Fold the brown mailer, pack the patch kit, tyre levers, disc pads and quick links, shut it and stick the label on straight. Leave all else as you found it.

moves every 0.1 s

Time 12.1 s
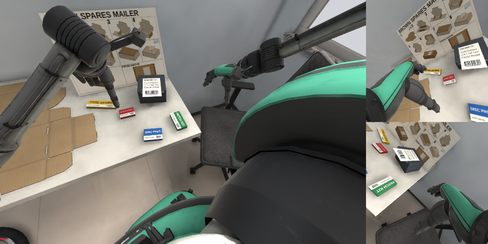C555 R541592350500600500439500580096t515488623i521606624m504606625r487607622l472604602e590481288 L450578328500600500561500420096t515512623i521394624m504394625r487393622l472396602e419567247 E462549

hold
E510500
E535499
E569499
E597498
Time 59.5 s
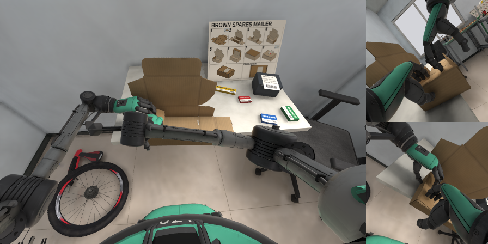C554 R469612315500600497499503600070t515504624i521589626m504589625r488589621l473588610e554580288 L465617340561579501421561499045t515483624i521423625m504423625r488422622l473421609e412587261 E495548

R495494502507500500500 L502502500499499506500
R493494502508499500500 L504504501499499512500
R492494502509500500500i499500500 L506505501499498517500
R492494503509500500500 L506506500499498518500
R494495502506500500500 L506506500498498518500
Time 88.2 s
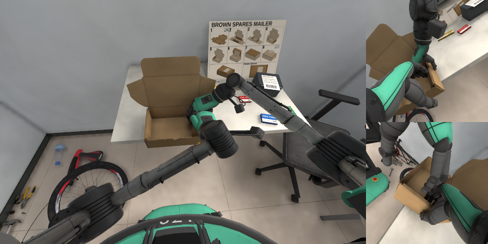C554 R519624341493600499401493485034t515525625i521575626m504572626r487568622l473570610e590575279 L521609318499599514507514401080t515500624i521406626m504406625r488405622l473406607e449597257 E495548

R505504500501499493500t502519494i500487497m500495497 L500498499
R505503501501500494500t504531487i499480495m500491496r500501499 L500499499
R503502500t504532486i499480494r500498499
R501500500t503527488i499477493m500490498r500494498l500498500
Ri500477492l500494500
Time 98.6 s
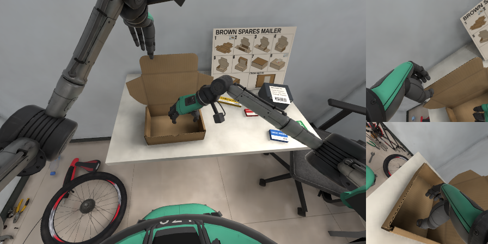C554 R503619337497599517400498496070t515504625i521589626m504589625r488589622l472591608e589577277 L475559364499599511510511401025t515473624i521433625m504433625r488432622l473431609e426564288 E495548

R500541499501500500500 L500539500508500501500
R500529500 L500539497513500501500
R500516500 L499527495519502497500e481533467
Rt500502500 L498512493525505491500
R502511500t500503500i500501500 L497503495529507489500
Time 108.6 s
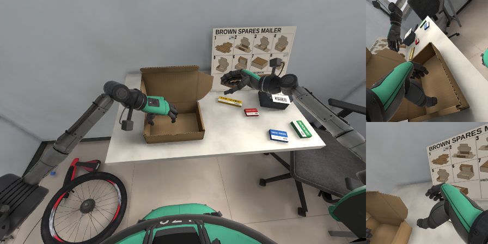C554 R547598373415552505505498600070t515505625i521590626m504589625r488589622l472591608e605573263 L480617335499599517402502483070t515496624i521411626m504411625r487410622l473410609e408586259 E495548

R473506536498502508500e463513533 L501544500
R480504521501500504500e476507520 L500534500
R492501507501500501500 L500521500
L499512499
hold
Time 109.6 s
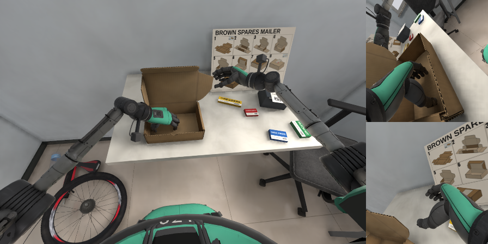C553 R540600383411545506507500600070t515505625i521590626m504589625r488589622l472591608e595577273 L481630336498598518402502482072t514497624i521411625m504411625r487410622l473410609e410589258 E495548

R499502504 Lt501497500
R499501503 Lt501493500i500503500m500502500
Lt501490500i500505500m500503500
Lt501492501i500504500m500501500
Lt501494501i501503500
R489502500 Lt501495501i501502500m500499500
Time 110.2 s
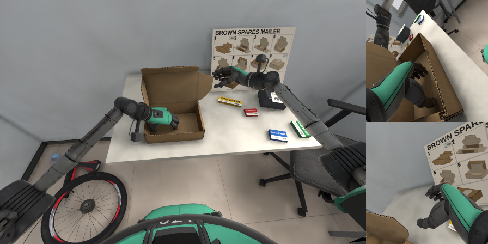C554 R540600383411545506507500600070t515505625i521590626m504589625r488589622l472591608e595577273 L481630336498598518402502482071t514497624i520410625m504412625r487410622l473410609e410589258 E495548

R475503498
R471503494 Lt501496500
R477502490500499500500 Lm500499500
R488502484
R497501480 Lt501497501i500501501
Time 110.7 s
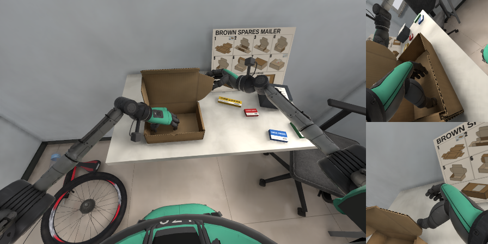C554 R529601379411546506506500600069t515505625i521590626m504589625r488589622l472591608e595578271 L481630336498598518402502482071t514497624i521410625m504411625r487410622l473410609e411589257 E495548

R501501478
R499502477
R497503477t501497499
R496504478t501496499 Lt501496500
R492505480t501494499e512495488 Lt501494500i500502500m500501500
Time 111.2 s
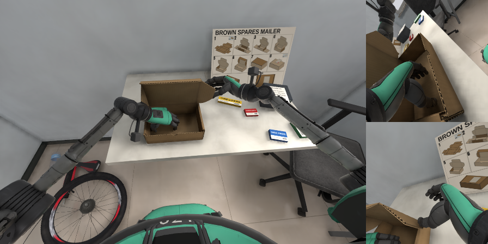C554 R529601366411546506506499600065t514509624i521590626m504589625r488589622l472591608e603577262 L481630336499598518402502483072t514498624i521411626m504411625r487410622l473410609e410589257 E495548

R488504482t501492500
R483501488t501490500
R479499494t501489500 Lt501495501i500502500
R476497502500500501500 Lt501496501i501501500m500499500
R476497507500500503500t502494499
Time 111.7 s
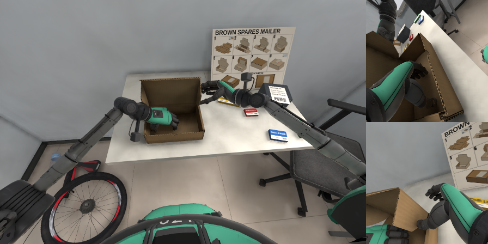C554 R520601361411545506506499600073t514501624i521590626m504589625r488589622l472591608e604577261 L481630336499598518402502482071t514498624i520411625m504412625r487410622l473410609e410589258 E495548

R477497511499500504500
R478498514499500504500t503499500 Lt501497500
R480499516500500504500t503502500
R482500518501501504500t503503501
R485501521500501503500t503504501
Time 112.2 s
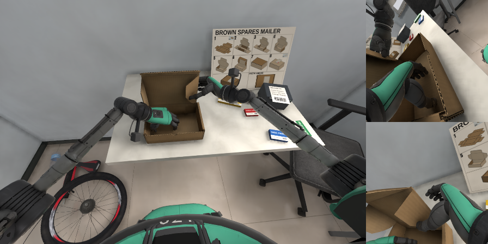C554 R510600367408538505505500600076t515499624i521590626m504589625r488589622l472591608e595581268 L481630336499598518402502482072t514497624i521410625m504411625r487410622l473410609e410589257 E495548

R488502523500501502500t502505501
R491504524t501506501
R494506524500501501500t501506500
R496505519t501506500
Rt500508500 L498511499499501499500
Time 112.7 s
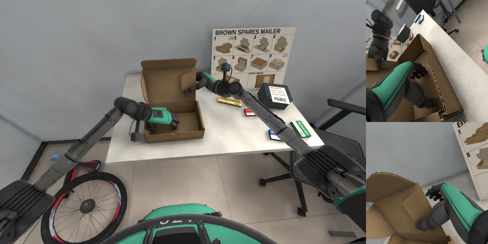C554 R505601378407536505505500600075t517499624i521590626m504589625r488589622l472591608e585583275 L481630336498598518402502482071t514497624i520410625m504411625r487410622l473410609e410589258 E495548

Rt499509501
R501502502t498510501
R506500491500501499500
R513498476500500497500t498511500
R520497468500500496500
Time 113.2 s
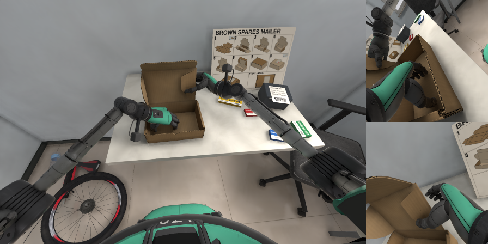C554 R508600373407537506506499600069t516506625i521590626m504589625r488589622l472591608e590582271 L481630336499598518402502483071t513496624i520410625m504411625r487410622l473410609e411589257 E495548

R524497469499500495500t498506500e538486477 L499511499
R530497477499500494500t498502500
R536498487499499494500t499498500
R541498493499499494500t500494500
R543497494500499494500t501494500
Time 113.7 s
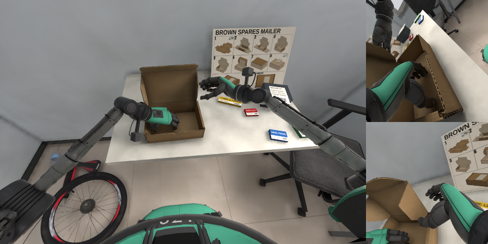C554 R525599363412547506506500600066t514508624i521590626m504589625r488589622l472591608e606574261 L481630336499598518402502483071t513497624i520410625m504411625r487410622l473410609e411589257 E495548

R545497487500498489500
R546497479499497482500
R533497482499497484500
R514499492499498492500
hold
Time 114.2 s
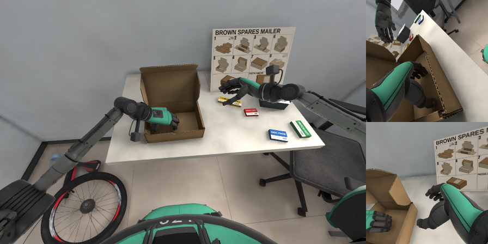C554 R543598355423564503503499600070t515505624i521590626m504589625r488589622l472591608e617561254 L481630336499598519402502483071t513497624i520410625m504411625r487410622l473410609e410589258 E495548

hold
R524505495494512494500t500499500r500501500l500501500 L498489497
R549508489489524489500 L498466494
R560507485487529487500 L499448494t501500500i500500501
R559507485486529486500 L495448491499498499500i500499500
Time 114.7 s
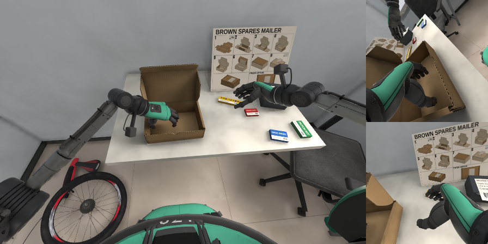C554 R559601350434574513530510595070t515504624i521590626m504589625r488590622l473591609e624546247 L480618333499598518401502483069t515495624i521411626m504411625r487410622l473410609e408586258 E495548

R558507487486529486500 L480458489498494499500
R557508488486529486500 L465469487497490499500
R558509487486529486500 L453479485496487499500
R559510486486530486500 L447484485495485498500
R560510487486530485500 L444487488495484498500
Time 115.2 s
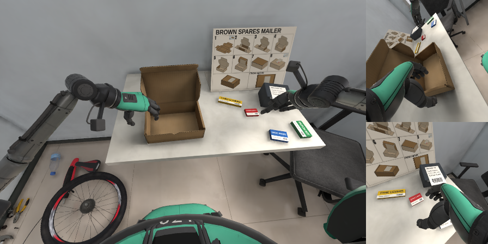C554 R591606344463591520577517562070t515504624i521590626m504589625r488590622l473591609e626534244 L462602327499599513406503465070t515496624i521410625m504411625r487410622l473410609e394580249 E495548

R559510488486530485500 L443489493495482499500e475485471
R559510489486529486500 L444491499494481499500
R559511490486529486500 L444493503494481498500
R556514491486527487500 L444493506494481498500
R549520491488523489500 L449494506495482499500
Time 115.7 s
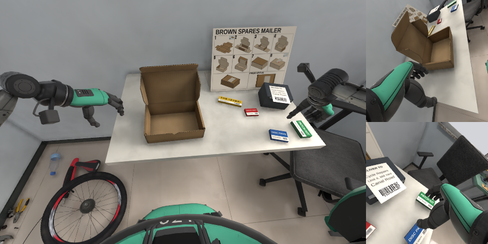C554 R623611337494600507599505512071t515504624i521590626m504589625r488590622l473591609e623548249 L433597326500600503423502436070t515496624i521410625m504411625r487410622l473410609e383572237 E495548

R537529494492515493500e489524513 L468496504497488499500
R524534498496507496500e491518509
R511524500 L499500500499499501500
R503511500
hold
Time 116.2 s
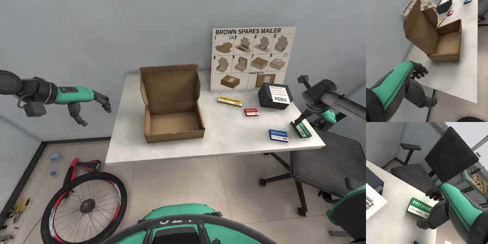C554 R635623336502600500600498497071t515504624i521590626m504589625r488590622l473591609e619556253 L424596327500600500431500428070t515496624i521410625m504411625r487410622l473410609e381570235 E495548

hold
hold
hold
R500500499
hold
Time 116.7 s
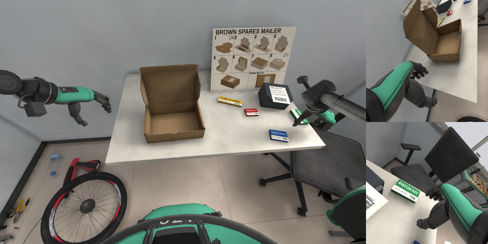C554 R635623335502600500600498498071t515504624i521590626m504589625r488590622l473591609e619556253 L425596327500600500431500428070t515496624i521410625m504411625r487410622l473410609e381570235 E495548

hold
hold
R506500514
R511500530
R513500538
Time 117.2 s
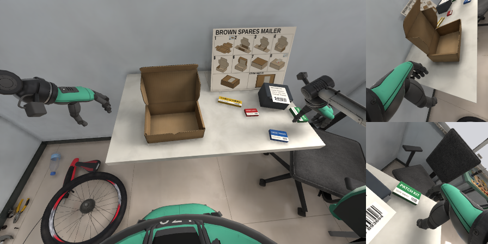C554 R638623343501600500600499498071t515504624i521590626m504589625r488590622l473591609e616560257 L425596327500600500431500428070t515496624i521410625m504411625r487410622l473410609e381570235 E495548

R512500535
R508499522
hold
hold
hold
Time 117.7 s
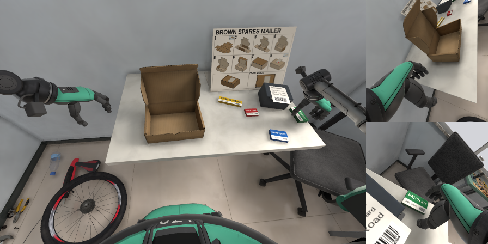C554 R641623351502600500600498498071t515504624i521590626m504589625r488590622l473591609e610563266 L425596327500600500431500428070t515496624i521410625m504411625r487410622l473410609e381570235 E495548

hold
hold
R503502505500502500500
R506505508500504500500
R505509507500504500500
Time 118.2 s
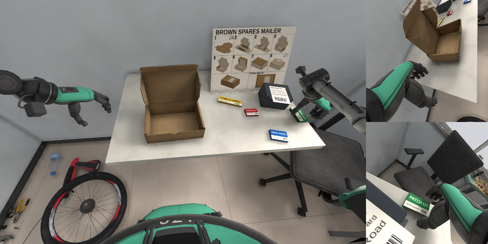C554 R642624353501600500600499494071t515504624i521590626m504589625r488590622l473591609e608564269 L425596327500600500431500428070t515496624i521410625m504411625r487410622l473410609e381570235 E495548

R503511504
R502513502
R501512501
R500508500
hold
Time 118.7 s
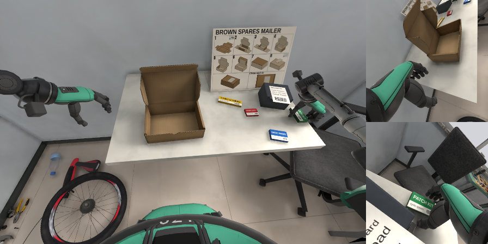C554 R643630354502600500600498493071t515504624i521590626m504589625r488590622l473591609e605566272 L425596327500600500431500428070t515496624i521410625m504411625r487410622l473410609e381570235 E495548

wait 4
R500499500
hold
hold
Rt500505500i500497500m500495500r500495500l500495501
Rl500495501
Rt500505500i500497500m500495500r500495500l500497500
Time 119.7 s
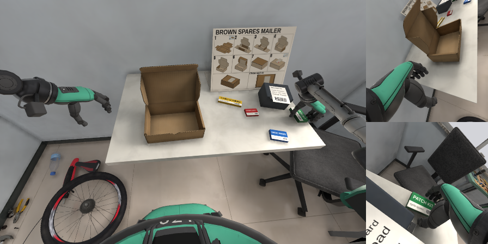C554 R643630354502600500600498493063t515508624i521587626m504585625r488586622l474583611e605566271 L425596327500600500431500428070t515496624i521410625m504411625r487410622l473410609e381570235 E495548

Rt500505500i500497500m500495500r500495500l499501499
Ri500497500m500495500r500495500l499503498
Rt500504500i500496500m500495500r500495500l499504498
Rt500504500i500496500m500495500r500495500l499508498
Rt500504500i500496500m500495500r500495500
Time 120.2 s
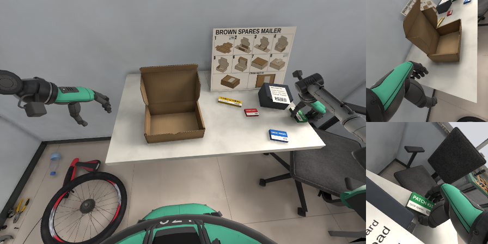C554 R643630354502600500600498493050t515514624i521581626m504577625r488578622l473587610e605566271 L425596327500600500431500428070t515496624i521410625m504411625r487410622l473410609e381570235 E495548

Rt500504500i500496500m500495500r500495500
Rt500504500i500495500m500495500r500495500
Rt500499500i500494500m500495500r500495500
Ri500494500m499500500r499500500
Ri500494500
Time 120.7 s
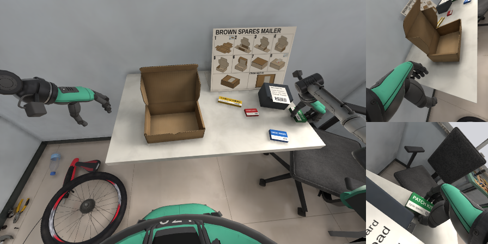C554 R643630354502600500600498493044t515514624i521573626m504573626r487574622l473590609e605566271 L425596327500600500431500428070t515496624i521410625m504411625r487410622l473410609e381570235 E495548

Ri500493500r500502500
Ri500498500m500499500r500499500
Rt500508499i500496499m501497499
Rt501516498i499494498m501495499
R501491497t501519497i499491498m500495499r500497499
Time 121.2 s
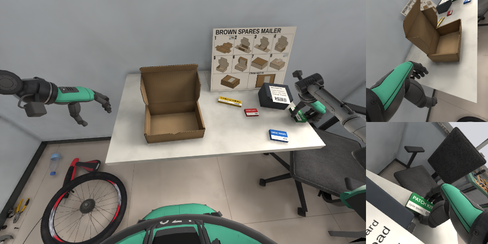C554 R643630353502600500600498493041t515516624i521571626m504572625r487574622l473590609e605566271 L425596327500600500431500428070t515496624i521410625m504411625r487410622l473410609e381570235 E495548

R502477493
R499466485t501518497i500489497m500494498
R491463476i500488497e526482473
R481465471500497500500e528477468
R469468470500492501500
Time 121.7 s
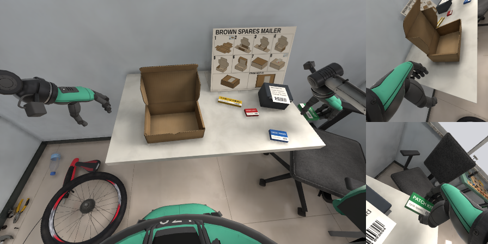C554 R638613343503600501600497496040t516516624i521570625m504572625r487573621l473590609e616558260 L425596327500600500431500428070t515496624i521410625m504411625r487410622l473410609e381570235 E495548

R456475476499483501500
R444483484499472501500
R436490490499465501500
R432492493499463501500
R430494494499462501500
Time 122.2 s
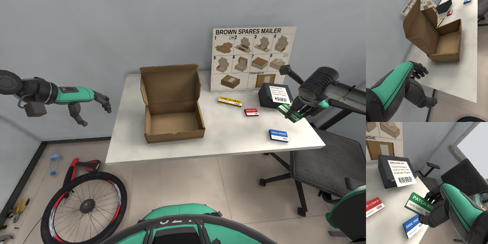C554 R607605337502600501587497548040t516516624i521570625m504572625r487573621l473590609e624546249 L425596327500600500431500428070t515496624i521410625m504411625r487410622l473410609e381570235 E495548

R430496494499461501500
R431498494500461501500
R431499495500462501500
R430500496500462501500
R429500496500462501500e492520511
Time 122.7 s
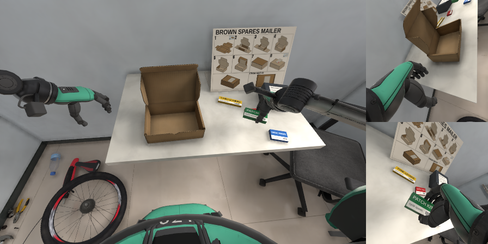C554 R571604334502600501536498593040t516516624i521570625m504572625r487573621l473590609e623549249 L425596327500600500431500428070t515496624i521410625m504411625r487410622l473410609e381570235 E495548

R429500496500461501500
R429499497500461501500
R429499497500466501500
R429499496500473501500
R429499496500485501500
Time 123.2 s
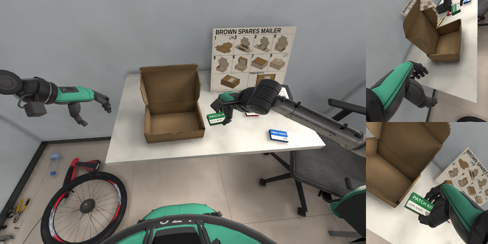C554 R534604333501600501479499598040t516516624i521570625m504572625r487573621l473590609e613565260 L425596327500600500431500428070t515496624i521410625m504411625r487410622l473410609e381570235 E495548

R429499495500499501500
R433502500501509501500e440535536
R440507510501514500500e437526533
R453517518500513500500e445518524
R468530519500510500500e462514511
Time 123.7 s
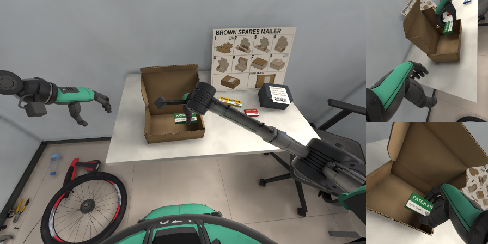C554 R504609337501600501496499600040t516516624i521570625m504572625r487572621l473590609e584581277 L425597327500600500431500428070t515496624i521410625m504411625r487410622l473410609e382570235 E495548

R484540515
R495544509501502501500
R500539504
R501529501
R501517500
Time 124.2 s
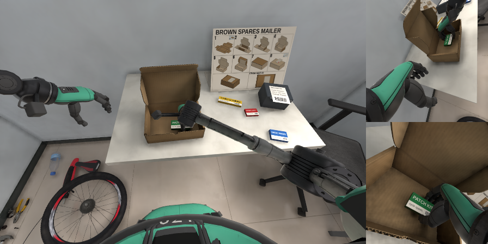C554 R501628341500600501499499600040t516516624i521570625m504572625r487572621l473590609e577586275 L425596327500600500431500428070t515496624i521410625m504411625r487410622l473410609e381570235 E495548

R502508500
hold
R501500500
hold
Rt500509499i500495499m500498500r500499500
Rt500499500i500499500m500499500r500499500
Ri500501500m500501500r500501500l500501500
Rt500499500i500502500m500502500r500502500l500502499
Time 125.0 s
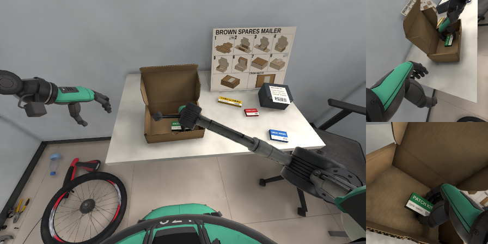C554 R501629341500600502499498600043t516514624i521572626m504573625r487573621l473590609e578586275 L425596327500600500431500428070t515496624i521410625m504411625r487410622l473410609e381570235 E495548

Rt500499500i500502500m500503500r500503500l500503499
Rt500498500i500503500m500503500r500503500l500504499
Rt500492500i500511500m500509500r500509500l500508497
Ri500512500m500510500r500510500l500507497
Rt499497500i500508500l499505498
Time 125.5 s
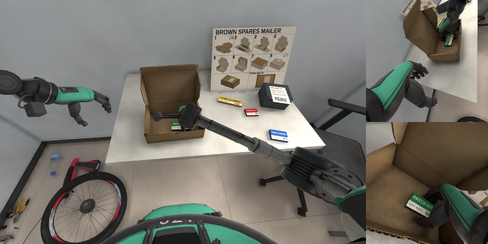C554 R501629341500600502499498600062t516507624i521584626m504583625r487584621l473597606e578586275 L425596327500600500431500428070t515496624i521410625m504411625r487410622l473410609e382570235 E495548

Rl499501500
Rl500498501
Rl500497501
R500485498l500496502
R501459494l500497501e504491509
R506445487500499500500l500497501e510487510
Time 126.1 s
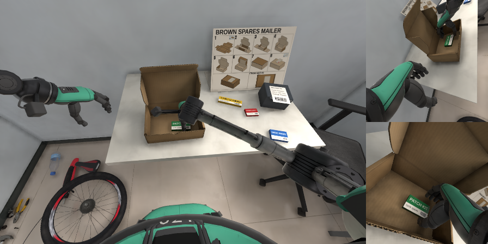C554 R502618339500600502499498600062t515508624i521585626m504585625r487585621l472593608e579585276 L425596327500600500431500428070t515496624i521410625m504411625r487410622l473410609e382570235 E495548

R513448478500496499500l500496501
R527462476499491499500l500496501
R543478480499487500500l500497501
R556491489499486500500
R562498502499487500500
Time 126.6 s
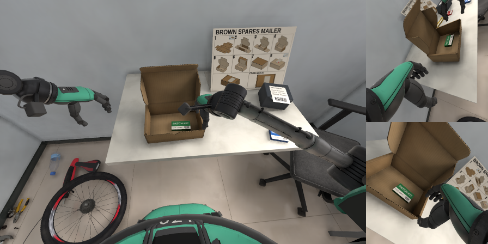C554 R521604330500600502480498598062t515508624i521585626m504585625r487585621l472588609e598576269 L425596327500600500431500428070t515496624i521410625m504411625r487410622l473410609e381570235 E495548

R561500516499494500500e548463473
R556501528500505500500e530471483
R549502539500515500500
R542504547500522500500
R536507554500526500500
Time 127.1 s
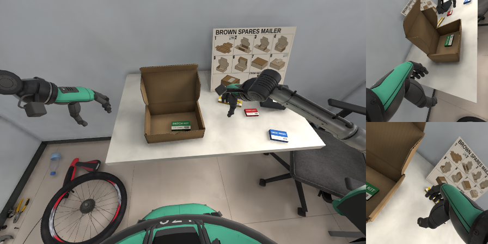C554 R548606349500600502500498600062t515508624i521585626m504585625r487585621l472588609e611566263 L425596327500600500431500428070t515496624i521410625m504411625r487410622l473410609e381570235 E495548

R530511559500529499500
R524516559501528499500
R520521556501525499500
R517527546501519499500
R514534531501511499500e478505515
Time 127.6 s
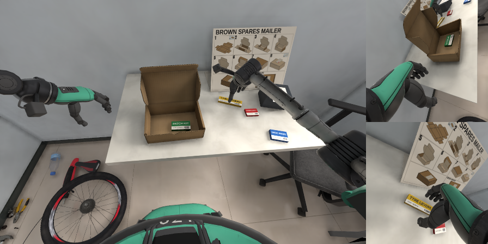C554 R560617376500600500541499591062t515508624i521585626m504585625r487585621l472588609e594573277 L425596327500600500431500428070t515496624i521410625m504411625r487410622l473410609e382570235 E495548

R511531516
R505516506
R501504501501501500500
hold
hold
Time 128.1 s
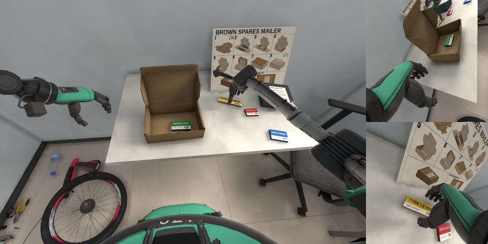C554 R563623379501600501543498590062t515508624i521585626m504585625r487585621l472588609e591574279 L425596327500600500431500428070t515496624i521410625m504411625r487410622l473410609e382570235 E495548

hold
R499510500t500503500i500498500m500497500r500497500l500497500
R500518501t500505500i500496500m500495500r500495500l500495500
R500518501500501500500m500495500r500495500l500495500
R500511501t500504500i500495500m500495500r500495500l500495500
